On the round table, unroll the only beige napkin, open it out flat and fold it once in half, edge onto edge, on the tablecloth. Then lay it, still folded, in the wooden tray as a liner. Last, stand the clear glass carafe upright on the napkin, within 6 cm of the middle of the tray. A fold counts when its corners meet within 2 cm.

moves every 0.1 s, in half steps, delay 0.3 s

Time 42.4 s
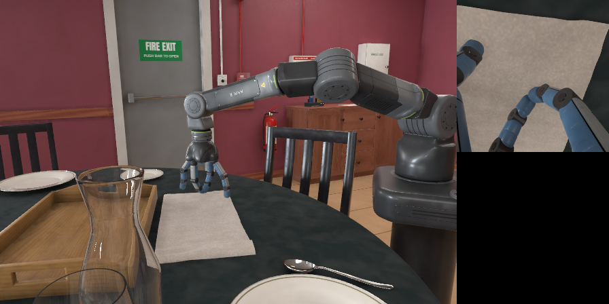C512 R484580473500600500583500444144t500420647i504500645m500580647r493500643e568499440

R530502416500580498500
R523506435500562498500
R515514458500540498500
R507512479498520500500
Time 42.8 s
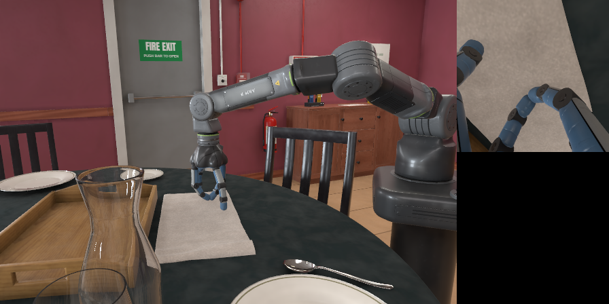C512 R490580457500600500544500410144t500420647i504500645m500580647r493500643e575497428

hold
R500502498
R500500500500500500500
R500500500
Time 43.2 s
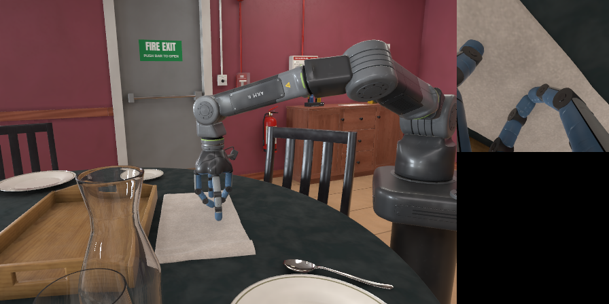C512 R493581448500600500517500401144t500420647i504500645m500580647r493500643e578498422

hold
R494508499
R482520497
R482528497
R492526499
R506516501
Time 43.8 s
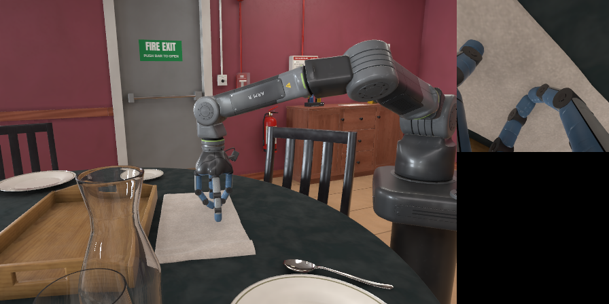C512 R493582448500600500516500401144t500420647i504500645m500580647r493500643e578498422

R518508503
R522504503
R524500504
R520500503
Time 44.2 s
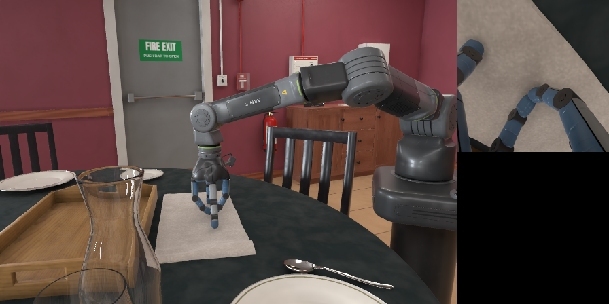C512 R491586448500600500516500401144t500420647i504500645m500580647r493500643e576501423

hold
hold
hold
hold
